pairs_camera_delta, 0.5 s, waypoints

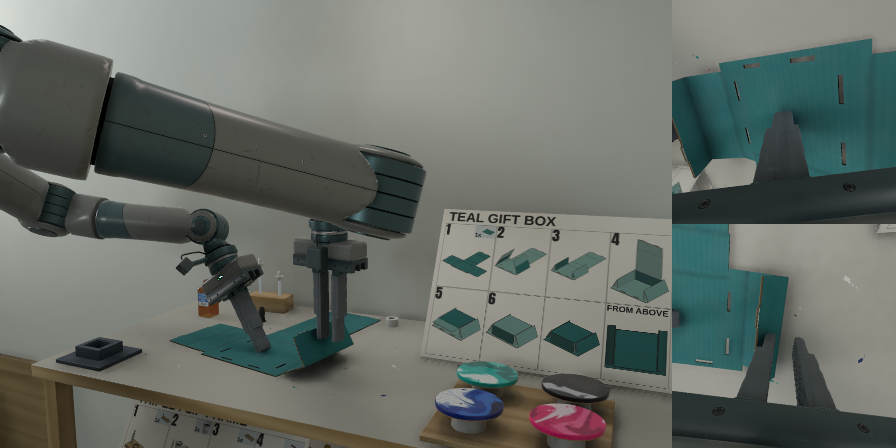R -10 191 1111, 1 99 14, 80 8 -60, 22. L -143 233 1217, 45 87 -20, -66 48 58, 0. Base. Camera 421, -1 -99 -15

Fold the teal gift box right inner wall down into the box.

R: position x=-28 y=-2 z=+23 rotation rx=+0.2 ry=-0.1 rz=+0.7 grip=+48 | L: position x=+1 y=+14 z=-1 rotation rx=+0.2 ry=+0.2 rz=+0.5 grip=+1 | base forward=+0 left=+0 turn_left=+0.0
